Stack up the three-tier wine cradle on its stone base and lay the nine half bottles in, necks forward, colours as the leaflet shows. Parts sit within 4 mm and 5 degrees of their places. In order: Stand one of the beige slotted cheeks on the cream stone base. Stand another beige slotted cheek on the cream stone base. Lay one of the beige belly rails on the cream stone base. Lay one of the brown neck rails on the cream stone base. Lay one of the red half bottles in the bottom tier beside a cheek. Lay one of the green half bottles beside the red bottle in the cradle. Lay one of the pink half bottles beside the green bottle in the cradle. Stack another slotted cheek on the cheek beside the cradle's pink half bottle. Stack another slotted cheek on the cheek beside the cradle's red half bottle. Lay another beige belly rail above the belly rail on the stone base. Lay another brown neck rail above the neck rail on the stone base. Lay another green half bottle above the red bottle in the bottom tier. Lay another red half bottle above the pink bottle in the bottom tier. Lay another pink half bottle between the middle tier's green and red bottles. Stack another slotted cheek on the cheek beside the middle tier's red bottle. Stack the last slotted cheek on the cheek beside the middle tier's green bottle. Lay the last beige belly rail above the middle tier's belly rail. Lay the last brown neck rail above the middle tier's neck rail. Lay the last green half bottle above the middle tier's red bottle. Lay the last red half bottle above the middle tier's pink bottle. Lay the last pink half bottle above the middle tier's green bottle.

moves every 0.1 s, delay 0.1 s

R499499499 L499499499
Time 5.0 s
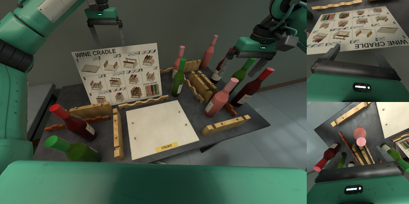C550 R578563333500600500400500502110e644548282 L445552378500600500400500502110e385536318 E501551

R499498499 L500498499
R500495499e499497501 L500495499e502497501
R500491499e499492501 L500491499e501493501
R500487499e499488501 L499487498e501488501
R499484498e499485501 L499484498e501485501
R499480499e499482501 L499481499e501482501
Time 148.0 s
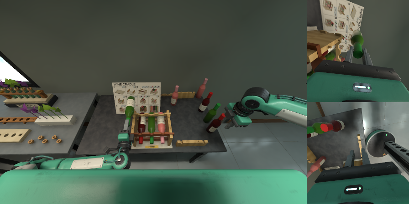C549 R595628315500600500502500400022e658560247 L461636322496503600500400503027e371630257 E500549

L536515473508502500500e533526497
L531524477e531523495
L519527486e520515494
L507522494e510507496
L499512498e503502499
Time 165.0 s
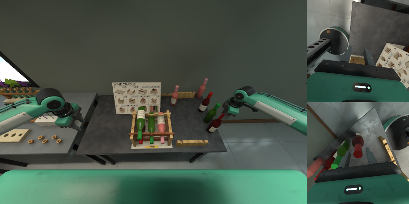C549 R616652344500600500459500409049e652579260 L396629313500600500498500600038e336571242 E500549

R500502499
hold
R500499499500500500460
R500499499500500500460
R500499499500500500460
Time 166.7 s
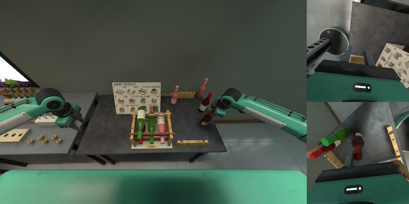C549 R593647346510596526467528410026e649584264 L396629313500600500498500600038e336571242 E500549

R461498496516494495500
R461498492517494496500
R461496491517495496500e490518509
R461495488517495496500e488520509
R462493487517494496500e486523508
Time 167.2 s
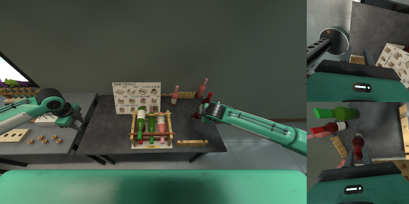C549 R573646344515583554479556420026e644593268 L396629313500600500498500600038e336571242 E500549

R462493486518494496500e486526505
R464492485518494496500e483527505
R464491484518494497500e482527504
R464490482519494498500e481528503
R464491482519495498500e479529503
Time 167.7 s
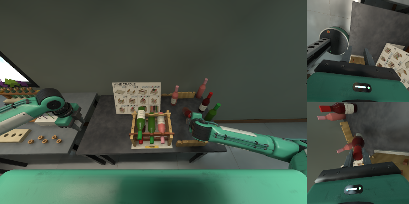C549 R554644337513560579491580440026e636608270 L396629313500600500498500600038e336571242 E500549

R464492482519495498500e477529502
R464492482520494498500e476528501
R465493481520494498500e476528500
R465493480520494498500e475526500
R465494479520495499500e473525499
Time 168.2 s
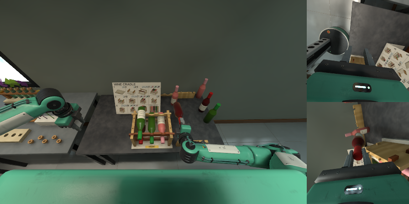C549 R536641328506531595498595469026e623622271 L396629313500600500498500600038e336571242 E500549

R464496478520495499500e472525499
R463500477519495500500e471524499
R463506478517495500500e469524499
R465512480513496500500e469522498
R476517486508498500500e476516497
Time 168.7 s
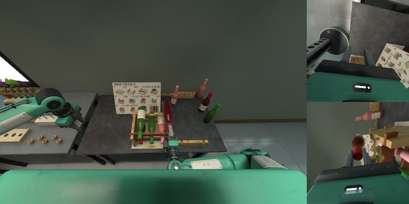C549 R517642317498501600500600499026e608635270 L396629313500600500498500600038e336571242 E500549

R490517493505499500500e487508497
R499511498e496503499
Re498501500
hold
hold
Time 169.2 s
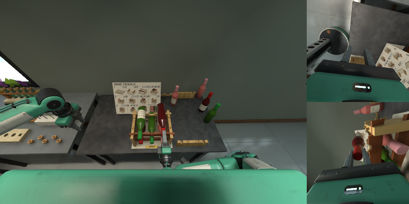C549 R512649314497499600500600501026e605637268 L396629313500600500498500600038e336572242 E500549

R501497499505500501500
hold
R502500498505501500500
R502505498504502500500
R502509497504502500500
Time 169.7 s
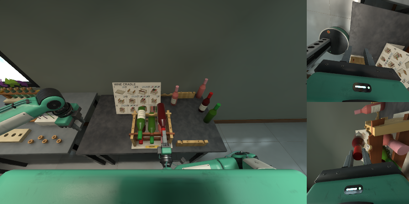C549 R512650314498497600500600504026e604638268 L396629313500600500498500600038e336572242 E500549

R502511497504501500500
R502511498
R502509499
R501506499503500500500e498500502
R501503499502500500500e499499503
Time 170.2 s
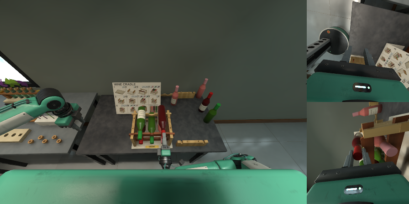C549 R512656313499496600500600504026e604639266 L396629313500600500498500600038e336571242 E500549

R501500499502500500500e499499502
R501498499e500500501
Re499500501
hold
hold
R501498499
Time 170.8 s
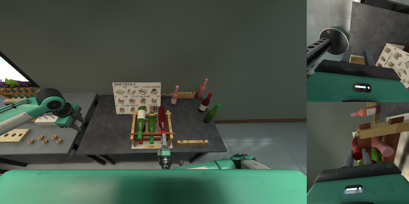C549 R512658313499498600501600502026e604639266 L396629313500600500498500600038e336572242 E500549

R501499499500500500514
R501498499500500500511
hold
hold
R501500497
R501500488
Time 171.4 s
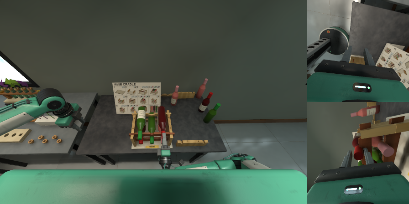C549 R512657314499498600501600502037e604639266 L396629313500600500498500600038e336572242 E500549

R501500477
R501497472
R502492473e502506482
R502477483497500500500e505504483
R503463495494500500511
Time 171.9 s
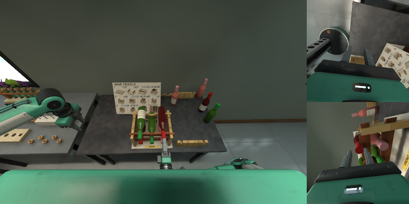C549 R513655303499498600501600502037e605642259 L396629313500600500498500600038e336572243 E500549

R505459509488500500500
R508464519484500500500
R510475528482500500500e506489519
R512486535481500500500e506487523
R512495539481501500500e507486524
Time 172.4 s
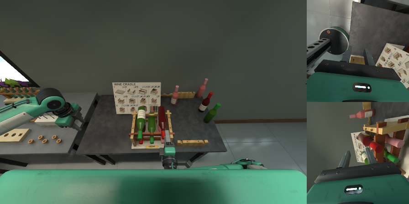C549 R516638311499524597501597476048e609637265 L396629313500600500498500600038e336572243 E500549

R512500539481500500500e507485523
R512503539480500500500e507483524
R513504538480500501500e507483524
R514504537480500501500
R515503537480500500500
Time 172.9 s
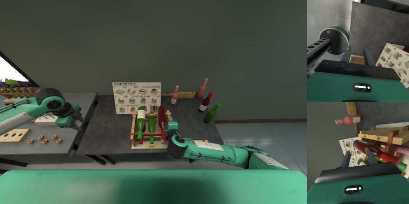C549 R522639332499556583501583444048e612629277 L396629313500600500498500600038e336572242 E500549

R516501537480500500500
R517500536480500500500
R519498535480500500500
R520496534480500500500
R520495533480500500500
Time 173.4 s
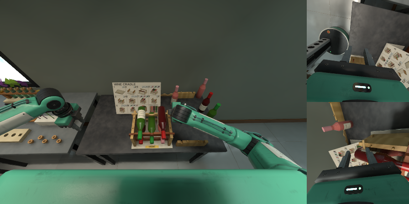C549 R530640352500582558502558418048e613619288 L396629313500600500498500600038e336571242 E500549

R520495532481501500500
R520493532481501501500
R521491533480500501500
R522491533480500500500
R523491533481500500500
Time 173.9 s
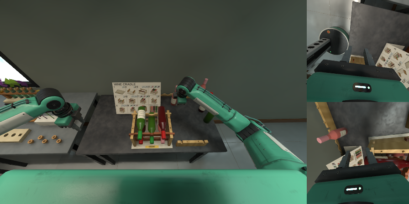C549 R540636370500597525501525403048e608610301 L396629313500600500498500600038e336571242 E500549

R524492535483500500500
R524493536486500500500
R519499529492500500500
R513505519497500500500
R508505509
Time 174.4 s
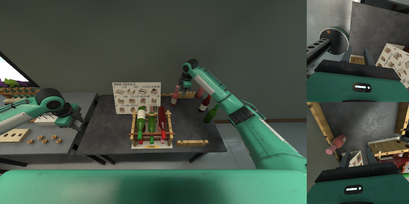C549 R550634386500600500501500400048e601601311 L396629313500600500498500600038e336571241 E500549

hold
hold
R501500499
R501500499
hold
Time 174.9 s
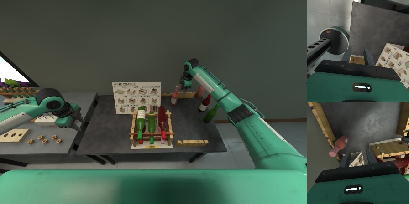C549 R552636388500600501501501400048e601601311 L396629313500600500498500600038e336571242 E500549

hold
R502500499
hold
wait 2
B503500500
B513500501
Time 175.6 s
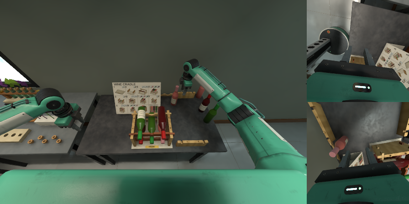C549 R552636388500600501501501400048e601601311 L396629313500600500498500600038e336571242 E500549

B527501503
R500501503499500500500 B538502504
B544502505
R500500501 B546501505
B540501504
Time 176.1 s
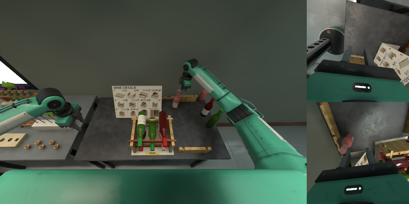C549 R552636389500600500501500400048e600601314 L396629313500600500498500600038e336572244 E500549

B530501503
B515501501
hold
hold
hold
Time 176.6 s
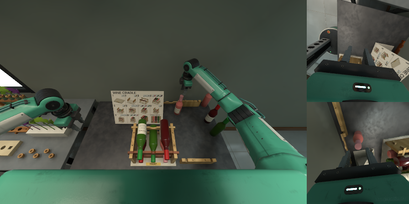C549 R552635387500600500501500400048e601601310 L396628312500600500498500600038e336570240 E500549

hold
hold
hold
hold
hold
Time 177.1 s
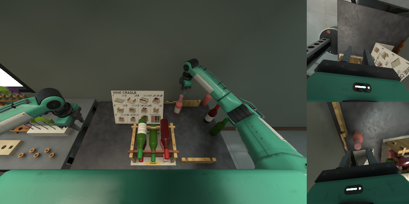C549 R552636388500600500501500400048e601601311 L396629312500600500498500600038e336571241 E500549

hold
hold
R501512500
R501525500
R501532499
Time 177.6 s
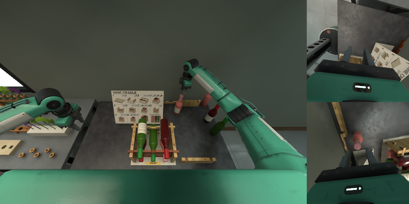C549 R552639389500600500501500400048e600603310 L396629313500600500498500600038e336571242 E500549

R501531499
R501525499
R501519498
R501510499
R501504499
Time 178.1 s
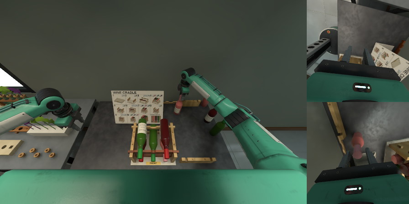C549 R552652389500600500501500400048e599607308 L396629313500600500498500600038e336571242 E500549

hold
hold
R501499499500500500460
R501499499500500500460
R501499499500500500462
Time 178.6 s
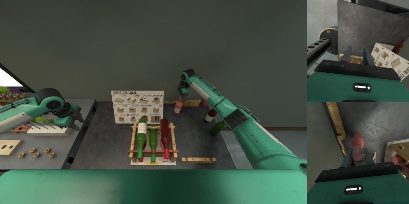C549 R552653389500600500501500400026e599607308 L396629313500600500498500600038e336571242 E500549

hold
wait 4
R501495499
R501489499
R501478499
R501472498
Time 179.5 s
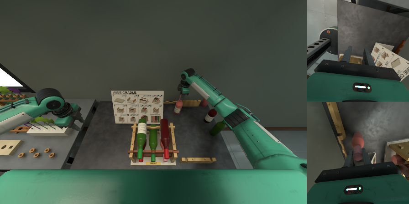C549 R552650388500600499501499400026e599606308 L396629312500600500498500600038e336571241 E500549

R501474498
R501483498
hold
hold
hold
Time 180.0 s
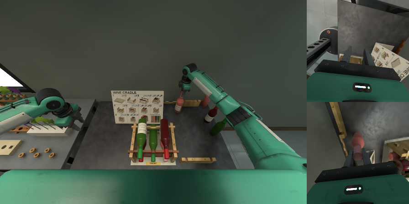C549 R552643388500600500501500400026e600604309 L396629312500600500498500600038e336571241 E500549

hold
hold
hold
R500496499
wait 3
R501496498 B496500500
B484499498
B467499497
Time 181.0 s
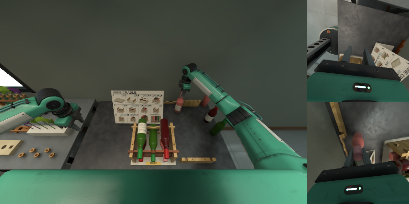C549 R552643387500600499501499400026e600603308 L396629312500600499498501600038e336571239 E500549

B454499496
B448499495
B451498495
B460498496
B477499498
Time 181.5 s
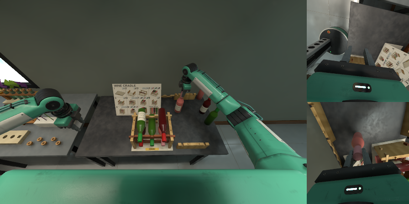C548 R552642389500600500501500400026e600604312 L396628313500600501498499600038e336571244 E500549

hold
hold
hold
hold
hold
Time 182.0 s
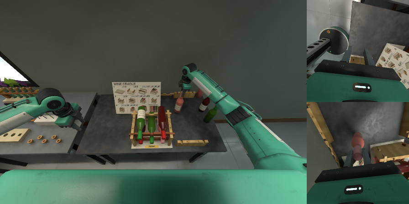C549 R552643388500600500501500400026e600603308 L396629312500600500497500600038e336571240 E500549

hold
hold
R500499501
hold
hold
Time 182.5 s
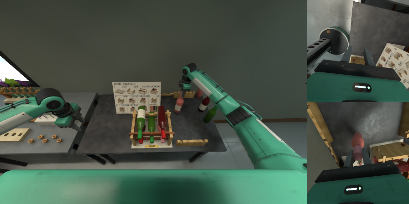C549 R552643388500600500501500400026e600604309 L396629312500600500498500600038e336571241 E500549

R501484497501500500500
R500470497503500500500
R497454497507500500500
R493448494512500500500
R488449488516500501500
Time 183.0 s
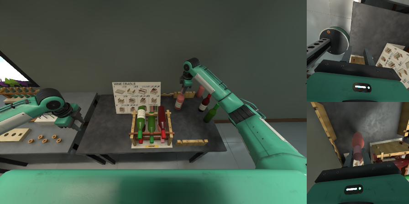C549 R550628387501600509501509400026e603600310 L396629312500600500498500600038e336571241 E500549

R483457483519499501500
R476469476520499501500
R471480472520500500500
R467493470519500501500
R467499470519499501500
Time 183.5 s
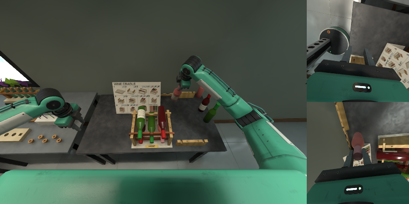C549 R537614376500590544501544410027e608604305 L396629313500600500498500600038e336571241 E500549

R467505467519499501500
R468506465520499501500
R469507464520499501500
R470506464519499501500
R471506463519499501500
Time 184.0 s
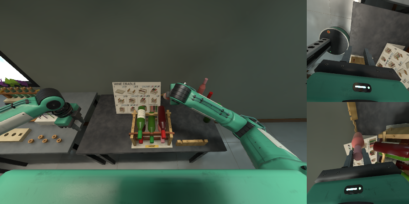C549 R521619359499569572501572431027e605615299 L396629313500600500498500600038e336571242 E500549

R472505463520499501500
R474505462521499501500
R475505461521499501500
R476505459521499501500
R477505458521500501500
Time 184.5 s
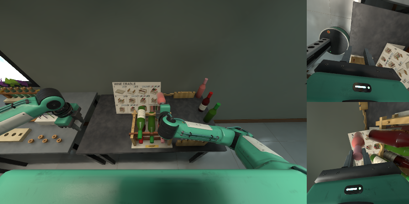C549 R507623339497540592501592460027e598626292 L396629313500600500498500600038e336571242 E500549

R479507459522500501500
R480510461522500500500e482526476
R480517463521499500500e484531463
R481525464520499500500e486530459
R485535470516500500500e490520469
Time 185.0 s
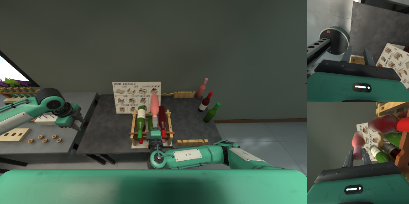C549 R496631320497506600500600494027e589641277 L397628313500600500498500600038e336571242 E500549

R490541479511500501500e491512480
R495537489e495506489
R500528495
R502512499
R502502499
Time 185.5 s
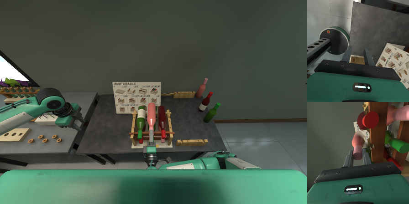C549 R493649314497499600500600501027e587645270 L397629313500600500498500600038e336572242 E500549

hold
R501497499505500500500
R501497499
R501497499505500500500
hold
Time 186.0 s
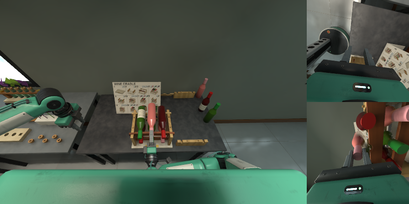C549 R493648314497498600500600502027e587645270 L397629313500600500498500600038e336572242 E500549

hold
R501502498503500500500
R502507498502499500500
R502512497
R502512498
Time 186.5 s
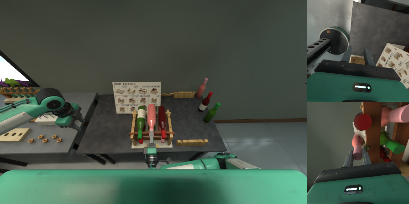C549 R493652314496499600500600501027e588645269 L397629313500600500498500600038e336572242 E500549

R501511498503500500500
R501507499
R501504499502500500500
R501501500
Re500499504
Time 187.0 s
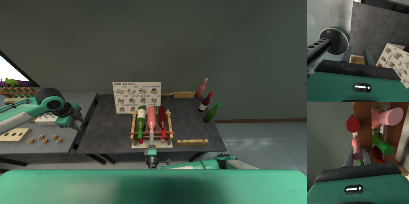C549 R493657314495499600500600501027e587646268 L397629313500600500498500600038e336572242 E500549

hold
hold
R502499500
R502498501
hold
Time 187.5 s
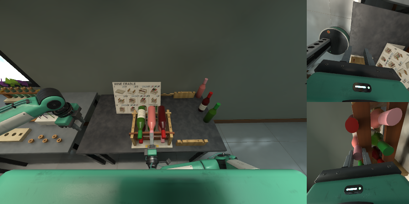C549 R493657314495499600500600501027e588645268 L397629313500600500498500600038e336572242 E500549

R501498501
hold
hold
R501499499499500500515
R501499499499500500511
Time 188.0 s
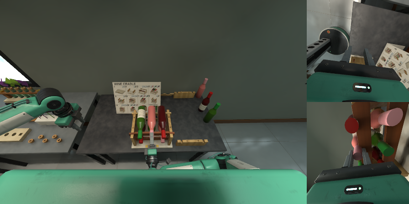C549 R493657314495500600500600500039e588645268 L397629313500600500498500600038e336572242 E500549

hold
hold
R501499497500500500500
R501499488
R502499477e499503493
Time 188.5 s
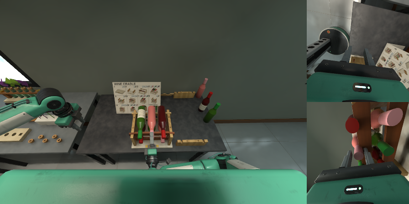C549 R493657313495500600500600500038e588646267 L397629313500600500498500600038e336572242 E500549

R505498468e501504489
R510498466e506503486
R522505470496500500500e519499483
R533512475491500500496e530494484
R537515482487501500500e534490486
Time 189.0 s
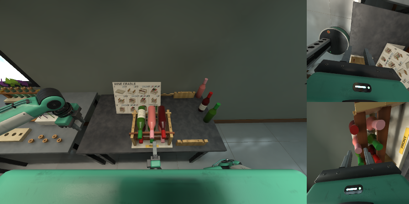C549 R502659298495506600500600494034e595646260 L397629313500600500498500600038e336572243 E500549

R535516486483501499500e532489487
R531516488481500499500e530488489
R530515488481500499500e530487491
R530514490481501500500e530484493
R531513492480501500500e530481496
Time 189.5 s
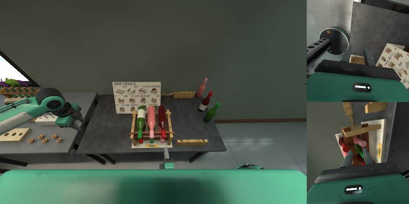C549 R518667292496538592502592462034e612639255 L396629313500600500498500600038e336572243 E500549

R531512496480500499500
R532511500481500499500
R532508504481500499500
R530505506481501500500
R529503508481501500500
